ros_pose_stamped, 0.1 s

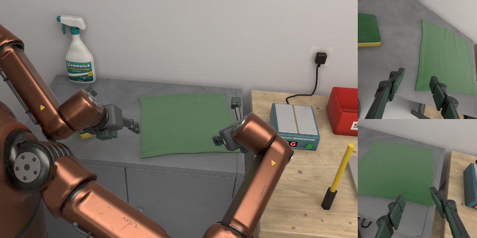R 383 -652 110, 72 15 -68, 45 -85 29, 60. L 360 -342 110, 61 -20 -77, 5 -95 30, 60. Camera -507 -577 897, 77 6 -64, 10 -99 2
right_pose: {position: {x: 0.3828, y: -0.6518, z: 0.1105}, orientation: {x: 0.874, y: 0.274, z: 0.398, w: 0.040}}
right_gripper: {position: 0.0598}
left_pose: {position: {x: 0.3602, y: -0.3415, z: 0.1100}, orientation: {x: 0.937, y: 0.073, z: 0.316, w: 0.134}}
left_gripper: {position: 0.0598}

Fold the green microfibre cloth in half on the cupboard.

right_pose: {position: {x: 0.3974, y: -0.6879, z: 0.0898}, orientation: {x: 0.885, y: 0.109, z: 0.452, w: -0.029}}
left_pose: {position: {x: 0.3378, y: -0.3904, z: 0.0905}, orientation: {x: 0.911, y: -0.124, z: 0.385, w: 0.077}}
